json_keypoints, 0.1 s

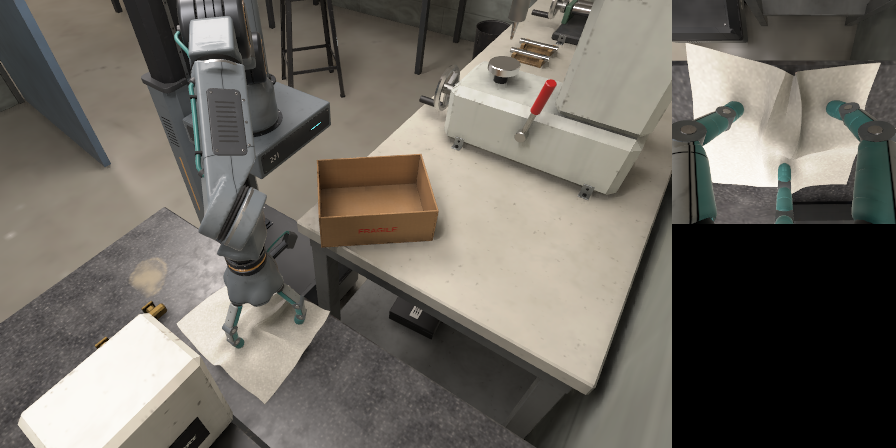R 511 -427 116, 1 0 -100, 87 -50 1, 105, tips 0 -59 147, 53 31 148, -53 32 148. Camera 866 -655 771, -43 53 -73, 80 60 -3
{"arm": {"points": [509.6, -427.2, 235.9, 456.5, -395.7, 115.5, 564.6, -458.3, 116.3], "thumb": [0.0, -58.6, 147.2], "index": [52.5, 30.9, 147.9], "middle": [-53.2, 31.5, 147.5]}}

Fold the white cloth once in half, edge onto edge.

{"arm": {"points": [509.6, -427.5, 232.6, 444.4, -388.1, 113.0, 574.9, -463.9, 112.2], "thumb": [0.0, -72.3, 146.3], "index": [65.4, 37.6, 145.4], "middle": [-64.9, 37.6, 146.0]}}
